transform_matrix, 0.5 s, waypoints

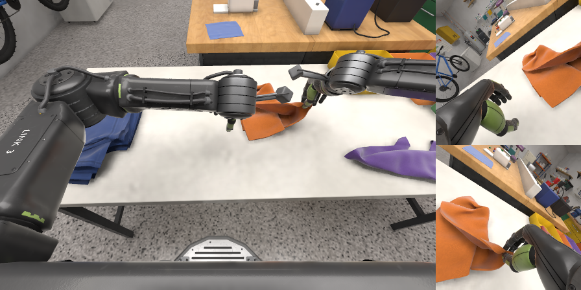R 541 -283 98, 7 -2 -100, 97 -23 7, 2, tips 16 41 123, 20 59 125, 4 57 125, -13 53 121, -27 55 109. L 461 -28 111, 8 2 -100, -98 -16 -8, 43, tips 15 -18 124, 21 -76 126, 4 -76 125, -13 -77 121, -28 -78 110. Base. Head 0 55. Camera 95 -2 507, 57 0 -82, 0 -100 0
right matrix: 0.231 0.970 0.070 0.541 0.973 -0.230 -0.018 -0.283 -0.001 0.072 -0.997 0.098; gripper: 0.002; thumb: 0.016 0.041 0.123; index: 0.020 0.059 0.125; middle: 0.004 0.057 0.125; ring: -0.013 0.053 0.121; little: -0.027 0.055 0.109
left matrix: 0.162 -0.983 0.083 0.461 -0.987 -0.161 0.016 -0.028 -0.002 -0.085 -0.996 0.111; gripper: 0.043; thumb: 0.015 -0.018 0.124; index: 0.021 -0.076 0.126; middle: 0.004 -0.076 0.125; ring: -0.013 -0.077 0.121; little: -0.028 -0.078 0.110
base: 0.000 0.000 0.000
head: -0.001 0.961

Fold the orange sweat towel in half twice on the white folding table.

right matrix: 0.046 0.995 0.085 0.561 0.999 -0.046 -0.002 -0.303 0.002 0.085 -0.996 0.101; gripper: 0.000; thumb: 0.017 0.053 0.118; index: 0.020 0.049 0.122; middle: 0.004 0.054 0.124
left matrix: 0.224 -0.973 0.056 0.473 -0.975 -0.223 0.011 -0.094 0.002 -0.057 -0.998 0.081; gripper: 0.042; middle: 0.004 -0.075 0.125; little: -0.027 -0.078 0.110
head: -0.009 0.961
